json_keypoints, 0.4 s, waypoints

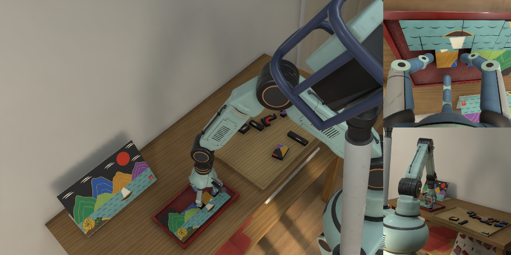R 413 296 37, 6 11 -99, 49 86 12, 58, tips 0 -39 146, 33 19 147, -30 17 146. Base. Camera -226 748 1221, 56 -40 -73, -69 -71 -13
{"arm": {"points": [406.0, 282.8, 156.2, 393.8, 261.8, 32.3, 432.2, 329.3, 41.8], "thumb": [0.0, -38.6, 146.5], "index": [32.5, 19.2, 146.8], "middle": [-30.4, 17.4, 146.4]}, "base": [0.0, 0.0, 0.000]}

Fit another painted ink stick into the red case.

{"arm": {"points": [405.5, 277.3, 159.0, 397.7, 263.3, 33.6, 436.3, 331.1, 48.8], "thumb": [0.0, -37.5, 146.5], "index": [33.1, 19.3, 146.7], "middle": [-31.9, 18.2, 146.6]}, "base": [0.1, 0.1, 0.000]}
